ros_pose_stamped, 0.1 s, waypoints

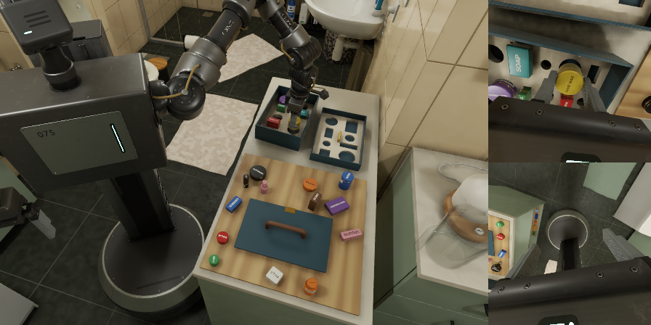R 371 -109 331, 0 0 -100, 0 -100 0, 110. L -44 656 72, 0 0 -100, 77 -64 0, 44. Camera 741 224 868, -62 18 -77, 28 96 0
right_pose: {position: {x: 0.3709, y: -0.1094, z: 0.3306}, orientation: {x: -1.000, y: 0.000, z: 0.000, w: 0.000}}
right_gripper: {position: 0.1100}
left_pose: {position: {x: -0.0443, y: 0.6556, z: 0.0722}, orientation: {x: 0.906, y: 0.424, z: -0.001, w: 0.000}}
left_gripper: {position: 0.0437}

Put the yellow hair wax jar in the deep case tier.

right_pose: {position: {x: 0.3709, y: -0.1103, z: 0.3304}, orientation: {x: -1.000, y: 0.003, z: 0.000, w: 0.000}}
left_pose: {position: {x: -0.0429, y: 0.6558, z: 0.0615}, orientation: {x: 0.904, y: 0.428, z: -0.002, w: 0.000}}
left_gripper: {position: 0.0337}
